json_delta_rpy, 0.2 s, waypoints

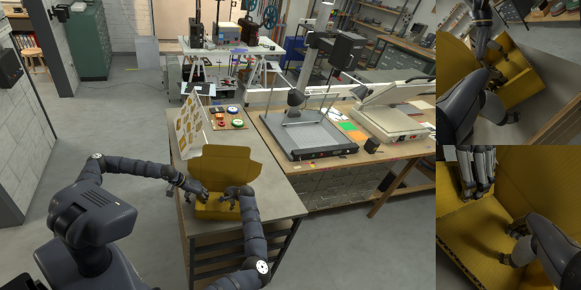R 654 2 878, 0 0 -100, 51 86 0, 44, tips 15 18 125, 21 76 126, 4 76 126, -13 77 122, -27 79 109. L 542 118 894, 10 -11 -99, -64 75 -15, 58, tips 15 -10 124, 22 -83 126, 4 -83 126, -13 -84 122, -27 -86 110. Base. Camera 3 -386 1860, 62 47 -63, 65 -76 8

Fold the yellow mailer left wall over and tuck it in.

{"right": {"position": {"x": 0.1, "y": -1.3, "z": -8.4}, "rotation": {"roll": -0.1, "pitch": 0.2, "yaw": 0.0}, "grip": 0.45, "thumb": {"thumb_x": 0.8, "thumb_y": 0.9, "thumb_z": -0.5}, "index": {"index_x": 0.0, "index_y": 0.0, "index_z": -1.0}, "middle": {"middle_x": -0.1, "middle_y": -0.3, "middle_z": -0.4}, "ring": {"ring_x": 0.0, "ring_y": -0.5, "ring_z": 0.0}, "little": {"little_x": -0.1, "little_y": 0.1, "little_z": 0.0}}, "left": {"position": {"x": 1.7, "y": -0.2, "z": -7.3}, "rotation": {"roll": 2.3, "pitch": 1.9, "yaw": 0.5}, "grip": 0.59, "thumb": {"thumb_x": 0.3, "thumb_y": -0.2, "thumb_z": 0.0}, "index": {"index_x": 0.3, "index_y": 1.4, "index_z": 0.2}, "middle": {"middle_x": -0.6, "middle_y": 1.7, "middle_z": -0.5}, "ring": {"ring_x": 0.0, "ring_y": -0.1, "ring_z": 0.0}}, "base": {"forward": -0.1, "left": 0.0, "turn_left": 0.0}}
